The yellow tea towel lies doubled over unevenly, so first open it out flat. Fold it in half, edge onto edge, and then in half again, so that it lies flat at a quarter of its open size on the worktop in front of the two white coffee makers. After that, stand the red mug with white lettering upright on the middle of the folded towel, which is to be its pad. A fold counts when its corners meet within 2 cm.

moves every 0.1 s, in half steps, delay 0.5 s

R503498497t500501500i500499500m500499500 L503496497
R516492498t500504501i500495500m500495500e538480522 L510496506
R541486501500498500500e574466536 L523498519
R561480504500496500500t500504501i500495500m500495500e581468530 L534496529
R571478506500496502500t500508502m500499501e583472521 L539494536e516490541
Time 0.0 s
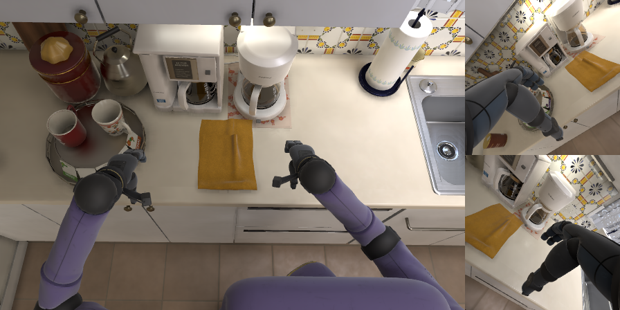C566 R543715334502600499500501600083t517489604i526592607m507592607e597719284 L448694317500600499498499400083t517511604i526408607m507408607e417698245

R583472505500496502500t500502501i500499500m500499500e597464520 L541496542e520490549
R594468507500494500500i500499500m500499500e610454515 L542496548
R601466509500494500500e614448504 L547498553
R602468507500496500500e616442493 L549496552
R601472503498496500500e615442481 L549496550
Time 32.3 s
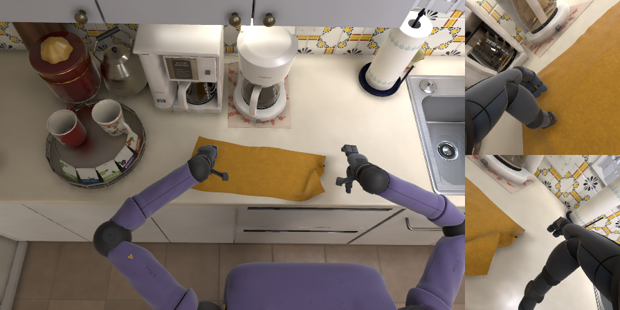C566 R596763351502600498510501600083t516469591i526613592m507613592e663739298 L487777363500600500488500401045t517490605i526430606m507430606e430724287

R394506513502514500500t500503502i500487504m500487504e392492538
R400506511502514500500t500505502i500488502m500488502e396496529 Li500499500
R413516512500512500500t500507504i500488501m500488501e408494518 L501506498
R433522512500508500500t500508504i500488500m500488500e430486508
R465532506t500511504i500488500m500488500e464498502 Lt501500500
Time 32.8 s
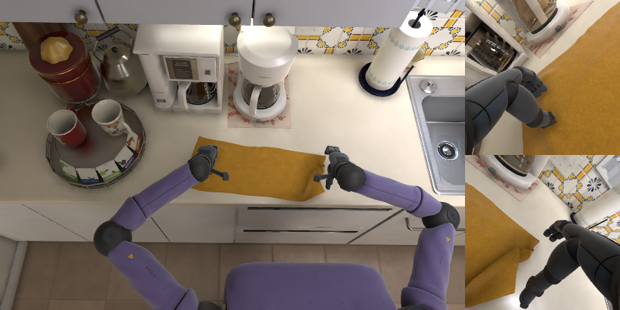C566 R580766354502600498517502598083t517479599i526600602m507600602e648740307 L488777363500600500488500401045t516490606i526430607m507430607e430724287

R496538499t500512503i500489500m500489500e496516501
R524528490t500510501i500488500m500488500e526520498 Lt501500499
R542514486t500512500i500495500m500495500e544514496
R554504485t500510500i500495500m500495500e553506491 Lt502500499
R556500483t500510500 L501504496
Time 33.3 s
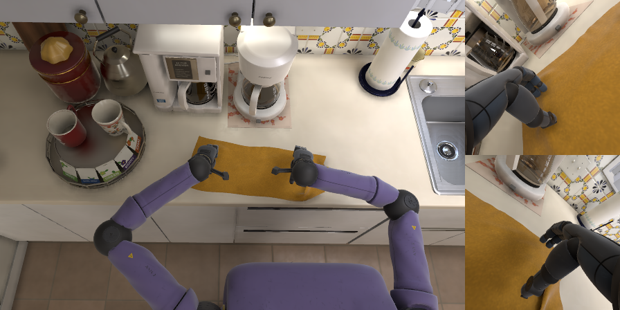C566 R555770358502600497529502596078t517487603i526581607m507581607e622737314 L488777363500600500488500401046t516491606i526430607m507430607e430724287

R555498481t500511500
R553498481t500503500i500496499m500497499 Lt501499500
R553496481i500500499m500500499 Lt501499501
R555496481t500502500i500497500m500498500 Lt500499501
R553498481t500510499i500494499m500497500
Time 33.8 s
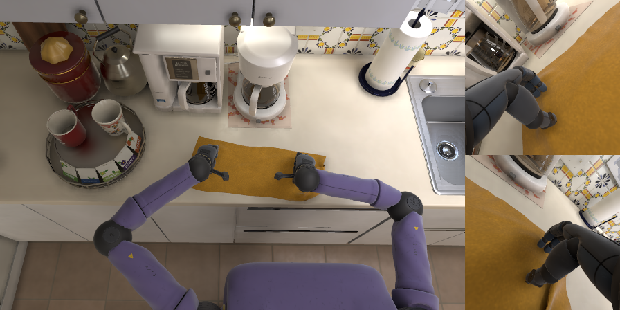C566 R561777357502600498529502596048t517504606i526568607m507568607e629740313 L488777363500600500488500401046t516491605i526430606m507430606e430724287

R553498481t501517497i500489497m500494499
R554500483t501517497i500488497m500493499e546498479
R554502483t500508498i500492498e549498474
R554502483t499490502i500508502m500508502e549500472
R550494484
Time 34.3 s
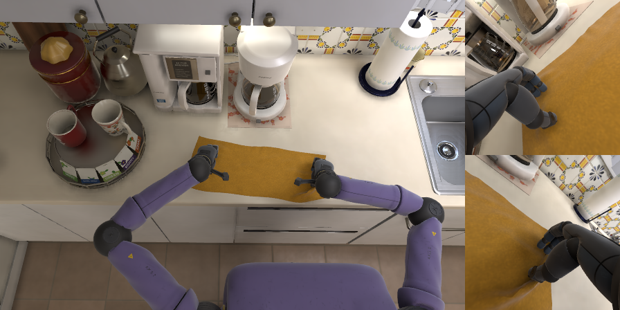C566 R575776352502600498529502596038t517511606i526564606m507564606e643741309 L488777363500600501488501401045t517490605i526429606m507429606e430724287

R543476490500498500500
R534450496500492500500i500504500
R521424501500488500500
R509422504500488500500
R503452503
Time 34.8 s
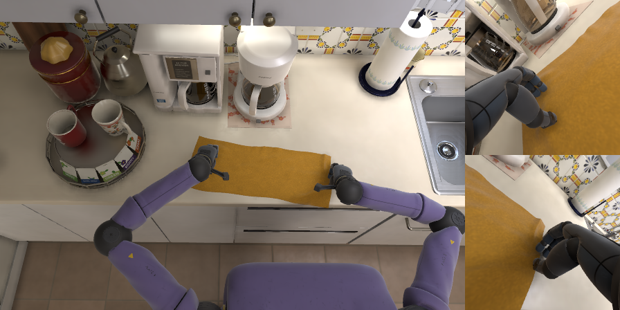C566 R590777348502600498529502596015t517525604i526556605m507556605e657741302 L488777363500600500488500401045t517490606i526429606m507429606e430724287

R500484500500498500500
Lt501500500
hold
hold
hold
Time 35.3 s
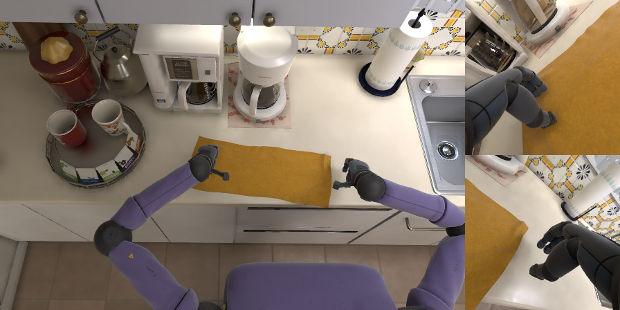C566 R597764347502600498522502598035t517515606i526565607m507565607e664736297 L488777363500600500488500401045t517490606i526429607m507429607e430724287

R500498500 Li500501500
hold
Lm500501500
R500498498
hold
Lt501498500i500503500m500503500
R482502500500498500500 L497488497t501492500i500505500
R455508502500494500500e468498522 L496466499500502500500t501480497i500513497m500507499e500482500
R444516505500494500500 L482456502500504500500t502469492i500521494m500512498
R448524506500494500500 L464466504500506500500t499502500i500501500m500501500
R458532506 L454484507500508500500
